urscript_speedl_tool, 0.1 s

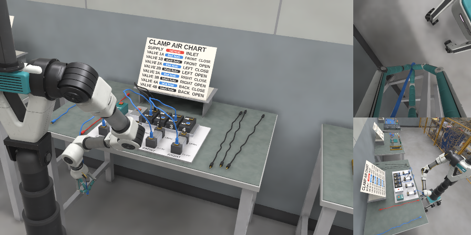R -409 1230 1410, 9 95 29, -97 15 -19, 3, tips 0 -9 200, 6 4 199, -7 5 200. Base. Camera 1803, 2 48 87, 100 -5 0

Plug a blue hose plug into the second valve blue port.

speedl(in_tool([-0.018, -0.031, -0.204, -0.07, 0.07, -0.10]), a=5)
rq_move(255)
set_thumb([0.000, 0.000, 0.000])
set_index([0.000, 0.000, 0.000])
set_middle([0.000, 0.000, 0.000])
set_base([0.000, 0.000, 0.00])
